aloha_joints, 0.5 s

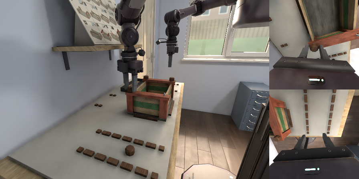R joints 90 43 -107 109 -73 -6 146, 425 -168 186, 0 0 -100, 17 -98 0, 60. L joints 88 42 -113 87 -65 0 27, 507 244 141, 0 0 -100, -95 30 0, 38. Torso joints 948. Camera 250 702 323, 43 -83 -34, -89 -45 -3
[1.539, 0.738, -1.976, 1.516, -1.142, -0.003, 0.479, 0.34, 1.569, 0.748, -1.875, 1.908, -1.282, -0.104, 2.542, 0.54, 0.948]

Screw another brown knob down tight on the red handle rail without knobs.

[1.460, 0.764, -1.866, 1.505, -1.184, -0.059, 0.976, 0.34, 1.569, 0.748, -1.875, 1.908, -1.282, -0.104, 2.542, 0.54, 0.947]
